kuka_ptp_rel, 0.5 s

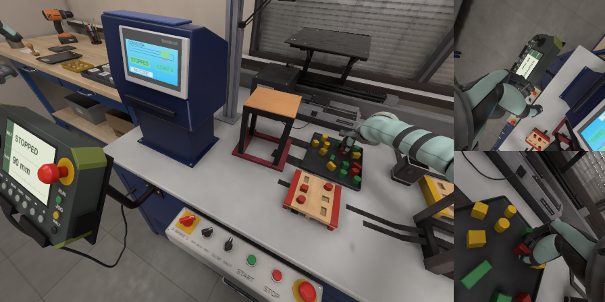R joints 64 80 -64 62 84 -54 61, 604 -601 29, 0 0 -100, 79 -61 0, 15, tips 13 26 104, 20 54 105, 6 54 105. L joints 148 79 -98 94 -88 115 -40, 487 201 420, 52 -59 -62, 41 -46 79, 30, tips 13 -18 104, 20 -61 105, 6 -61 105. Torso joints 175. Base. Head -12 32. Camera 194 -19 495, 70 -17 -69, -20 -98 4

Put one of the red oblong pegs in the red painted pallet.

R: PTP_REL {A1 0.30, A2 0.37, A3 0.29, A4 0.27, A5 0.55, A6 -0.60, A7 -0.44}
R: GRIP(0.0)
R: SET_thumb({thumb_x 0.6, thumb_y 11.8, thumb_z -3.9})
R: SET_index({index_x -0.8, index_y -5.8, index_z -1.6})
R: SET_middle({middle_x -0.9, middle_y -6.9, middle_z -1.8})
L: GRIP(30.4)
